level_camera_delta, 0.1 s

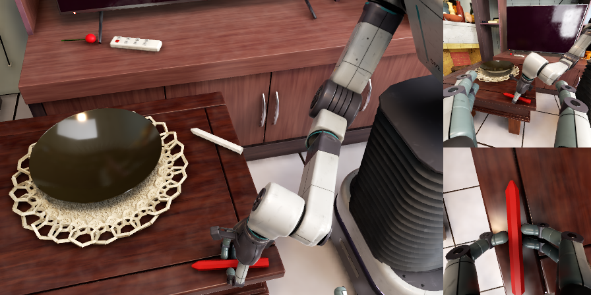R 17 812 427, -35 94 4, -5 -6 100, 19, tips 0 -22 130, 12 14 131, -12 16 130. L 107 569 218, -40 7 91, 92 1 40, 126, tips 0 75 145, 12 -74 147, -12 -74 147. Camera 815, 0 72 69, 100 0 0

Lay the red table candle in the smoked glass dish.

R500502500500500500499t500500500i500500500m500496501 L500500500
